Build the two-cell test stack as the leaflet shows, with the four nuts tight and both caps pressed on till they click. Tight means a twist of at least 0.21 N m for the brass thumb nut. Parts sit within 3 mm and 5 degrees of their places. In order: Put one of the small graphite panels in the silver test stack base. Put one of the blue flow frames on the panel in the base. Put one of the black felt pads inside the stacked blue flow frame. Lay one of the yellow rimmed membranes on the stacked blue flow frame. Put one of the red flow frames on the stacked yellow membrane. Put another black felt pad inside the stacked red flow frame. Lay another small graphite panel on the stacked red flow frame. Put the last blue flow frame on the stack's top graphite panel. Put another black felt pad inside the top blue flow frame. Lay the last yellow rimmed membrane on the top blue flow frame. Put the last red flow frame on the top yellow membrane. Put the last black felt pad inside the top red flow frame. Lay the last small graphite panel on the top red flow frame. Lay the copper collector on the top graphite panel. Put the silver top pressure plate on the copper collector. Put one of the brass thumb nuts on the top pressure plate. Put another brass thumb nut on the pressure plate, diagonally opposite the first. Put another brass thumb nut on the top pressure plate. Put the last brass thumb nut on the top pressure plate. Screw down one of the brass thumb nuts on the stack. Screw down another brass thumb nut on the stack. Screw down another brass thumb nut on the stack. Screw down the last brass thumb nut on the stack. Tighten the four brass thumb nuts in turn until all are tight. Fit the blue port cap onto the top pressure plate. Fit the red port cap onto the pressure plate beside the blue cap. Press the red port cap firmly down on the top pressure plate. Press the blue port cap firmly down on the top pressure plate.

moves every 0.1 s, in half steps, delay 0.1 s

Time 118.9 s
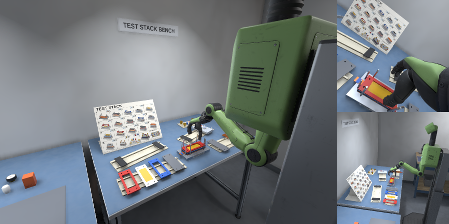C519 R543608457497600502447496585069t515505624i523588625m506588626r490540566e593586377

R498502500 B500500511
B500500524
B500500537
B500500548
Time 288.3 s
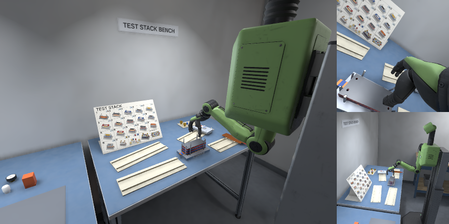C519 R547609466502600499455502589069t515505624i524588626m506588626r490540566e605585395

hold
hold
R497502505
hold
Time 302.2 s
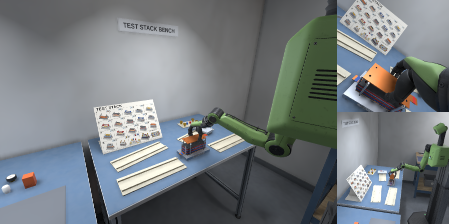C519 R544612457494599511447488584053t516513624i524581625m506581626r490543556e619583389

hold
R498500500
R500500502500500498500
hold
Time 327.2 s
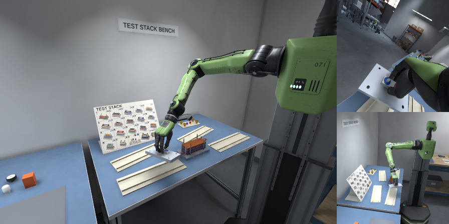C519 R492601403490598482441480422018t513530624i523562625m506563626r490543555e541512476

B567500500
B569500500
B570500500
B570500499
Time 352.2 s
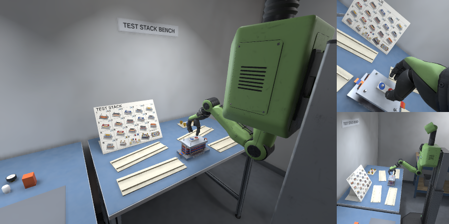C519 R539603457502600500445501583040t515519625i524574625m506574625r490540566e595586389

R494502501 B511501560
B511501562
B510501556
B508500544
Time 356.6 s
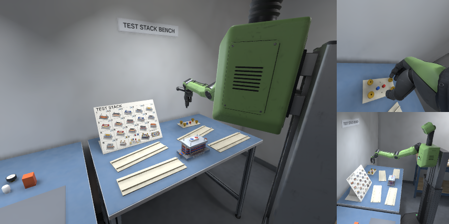C519 R543591554503600500518499598036t515521624i524572625m506572625r490540566e569543462

R500540500e500540500
R500550502e498542500
R500552500e498544500
R500546500e500544500
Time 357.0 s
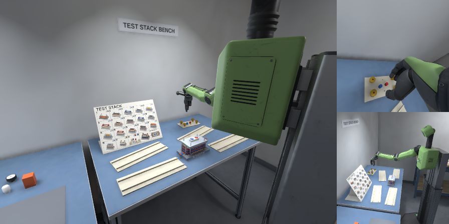C519 R543601554503600500518499598036t515521624i524572625m506572625r490540566e569552462

R498544499e500544500
R498540500e500542500
R500542500e500544500
R500542500e500544500
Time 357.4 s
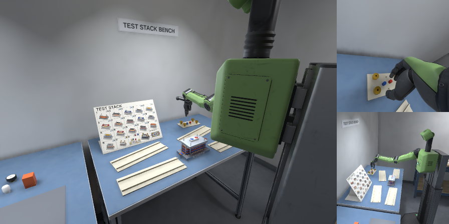C519 R543611554503600500518499598036t515521624i524572625m506572625r490540566e568561462

R500544500e500544500
R500544500e500544500
R500540500e500544500
R500532500e502542500
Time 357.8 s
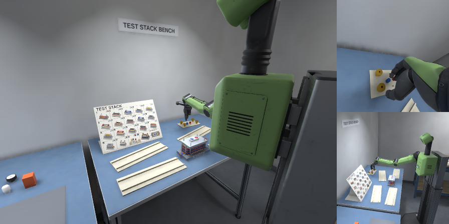C519 R543620554503600500518499598036t515521624i524572625m506572625r490540566e569571462

R500518500e502526500
hold
hold
R500500498
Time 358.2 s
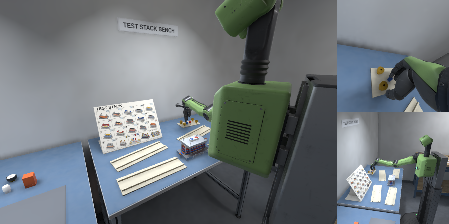C519 R543622555503600500518499598036t515521624i524572625m506572625r490540566e569574462

hold
hold
R496506499
R492512500500500502500
R487520499499498504500
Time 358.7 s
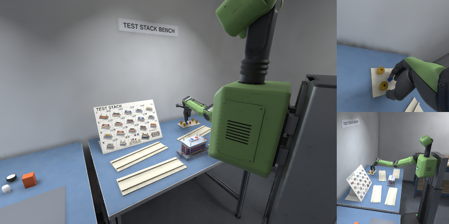C519 R543623554502600500518499598036t515521624i524572625m506572625r490540566e568574462

R485526499
R490528500500496502500
R496526501
R500520500500498500500
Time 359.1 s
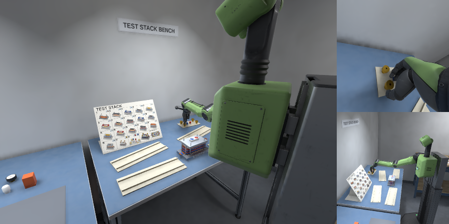C519 R540629555500600500516500599036t515521624i524572625m506572625r490540566e566574462

R500514500500498500500
hold
hold
hold
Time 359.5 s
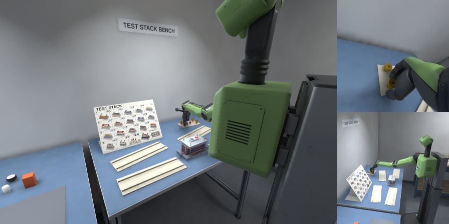C519 R540631554500600500515500599036t515521624i524572625m506572625r490540566e565574462

Rt500504500i500496500m500497500
Rt500512500i500488500m500489500
Rt500512500i500488500m500489500
Rt500502500i500498500m500499500
Rt501506498i499498499m500500499r500500499
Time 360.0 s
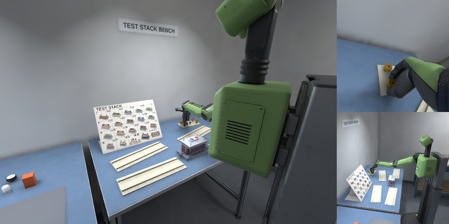C519 R540631555500600500515500599021t515528625i525564626m506564626r490540566e565574462

Rt502514495i498495497m500497497r500500497
Rt502517494i498492497m500493497
Rt501514495r500500497
Rt501515496i499489497m500492498r500500497
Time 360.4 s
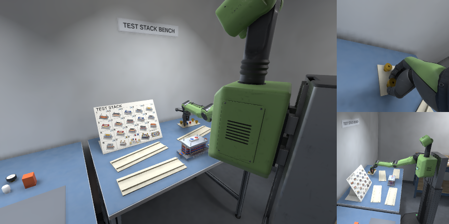C519 R540631555500600500515500599020t515531624i524566625m506565624r490540563e565574462

R500494500
R500486500500502500500r500500497
R500472498500504500500i498491498r500501497
R496460493
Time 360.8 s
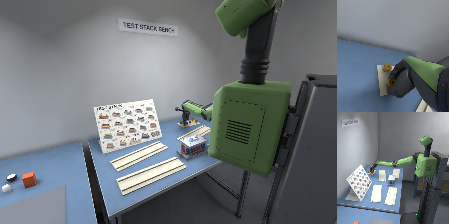C519 R540630555500600500516500599020t515530624i524564625m506564625r490540560e566574462

R484452477501498494500
R473452455500490490500r500501498
R462456435500486490500
R455458422498486492500
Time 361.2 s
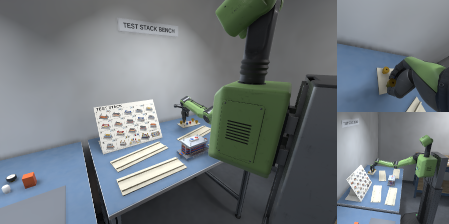C519 R537620548505600501512499599020t515530624i523565626m506564625r490542557e570581459

R453462413497484495500r500501499
R454468410497484495500
R456474408498484499500
R458476407498484500500
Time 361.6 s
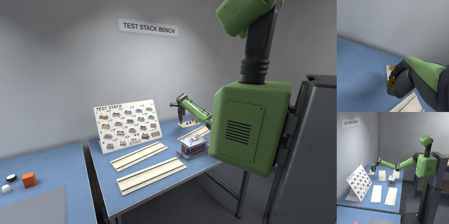C519 R527612529509600501501499600020t515530624i523565626m506564625r490543556e572589452

R459478405496484501500
R461478404497484503500
R463478404497482505500
R467478403497482507500
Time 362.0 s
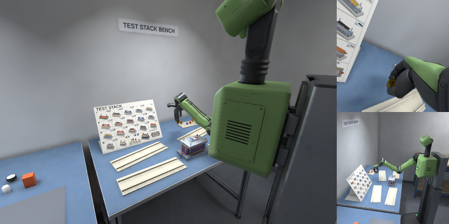C519 R520607509507600501489500599020t515530624i523565626m506564625r490543556e571596445

R471478402497484507500
R474478407496484507500
R480484431497488507500
R486490456497492505500
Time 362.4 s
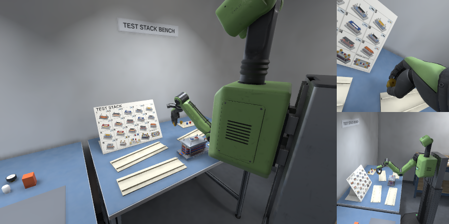C519 R514602489502600501477500597020t515530624i523565626m506564625r490543556e569602438

R493496477
hold
hold
hold
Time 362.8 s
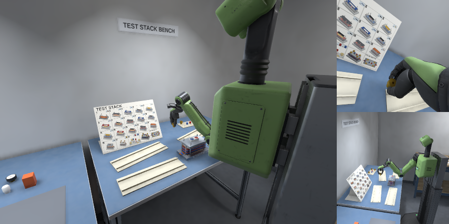C519 R513601485500600500474500597020t515530624i523565626m506564625r490543556e568602437

hold
R498498500
B496500502
B485500507
B470500514
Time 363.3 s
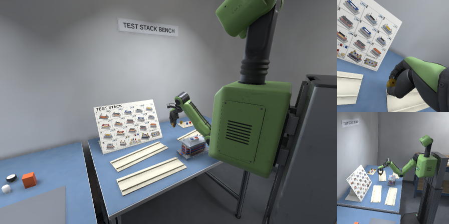C519 R513602484501600499473501596020t515530624i523565626m506564625r490543556e569602436

B456499519
B447499523
R503496495 B445499524
B448499523
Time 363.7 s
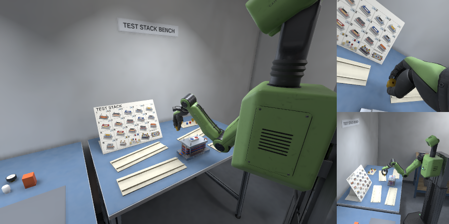C519 R521601466500600500467500594020t515530624i523565626m506564625r490543556e580602423

B456499521
B470500514
R497502503 B485500506
hold
